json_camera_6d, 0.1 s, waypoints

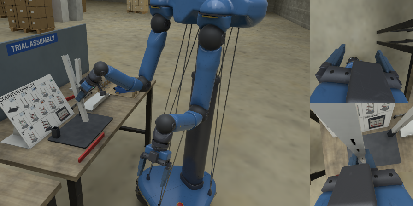R -406 -30 1344, -61 64 47, 27 -40 88, 25. L -13 293 971, -24 96 14, -87 -28 41, 94. Base. Camera 1537, 4 -90 -42
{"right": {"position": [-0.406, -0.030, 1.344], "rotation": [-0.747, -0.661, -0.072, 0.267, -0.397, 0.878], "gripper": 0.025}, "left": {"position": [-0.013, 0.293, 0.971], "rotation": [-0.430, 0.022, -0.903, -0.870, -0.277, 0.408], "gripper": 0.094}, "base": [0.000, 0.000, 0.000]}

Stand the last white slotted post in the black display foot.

{"right": {"position": [-0.439, -0.032, 1.339], "rotation": [-0.744, -0.665, -0.072, 0.269, -0.396, 0.878], "gripper": 0.000}, "left": {"position": [-0.013, 0.293, 0.971], "rotation": [-0.433, 0.027, -0.901, -0.869, -0.277, 0.409], "gripper": 0.094}, "base": [0.000, 0.000, 0.000]}
